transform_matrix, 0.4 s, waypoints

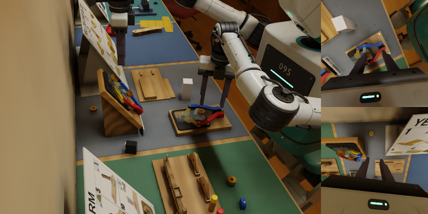R 562 -305 204, 0 0 -100, -31 -95 0, 40. L 296 -119 87, 0 0 -100, -87 50 0, 58. Base. Camera 780 531 700, -31 -71 -64, -93 37 5
right matrix: 0.949 -0.314 0.004 0.562 -0.314 -0.949 -0.001 -0.305 0.004 0.000 -1.000 0.204; gripper: 0.040
left matrix: -0.497 -0.868 0.001 0.296 -0.868 0.497 0.001 -0.119 -0.001 0.000 -1.000 0.087; gripper: 0.058
base: 0.000 0.000 0.000

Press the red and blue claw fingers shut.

left matrix: -0.725 -0.689 0.001 0.286 -0.689 0.725 0.000 -0.118 -0.001 -0.001 -1.000 0.089
